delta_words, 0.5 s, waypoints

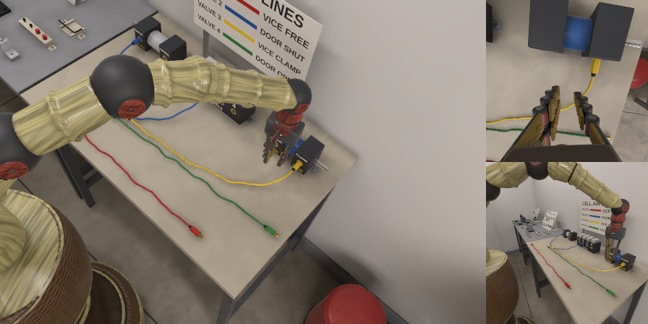R 198 1009 635, 0 100 0, 86 0 -51, 25. Base. Camera 1115, 9 85 52, 99 -10 0

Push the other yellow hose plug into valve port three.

R left 187 down 2 away 77 ccw 34 tipleft 1 B500500500
